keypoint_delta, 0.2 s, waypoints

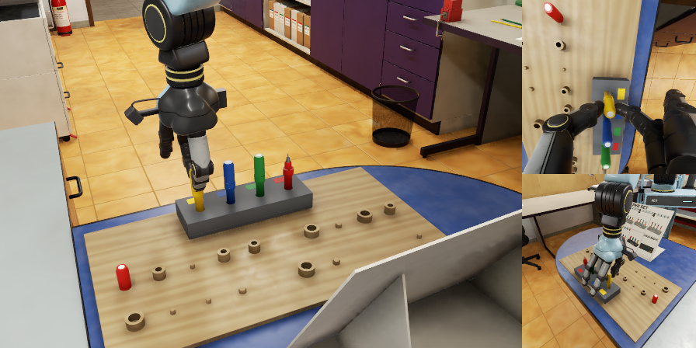R -131 444 795, -1 100 7, -38 -7 92, 13, tips 0 -18 175, 30 103 173, 0 18 177, -30 95 177. Camera 566, -2 49 87, 100 3 0

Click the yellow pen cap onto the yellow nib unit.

R500505500495499511505501488t500516493i500506496m500474488r500501499
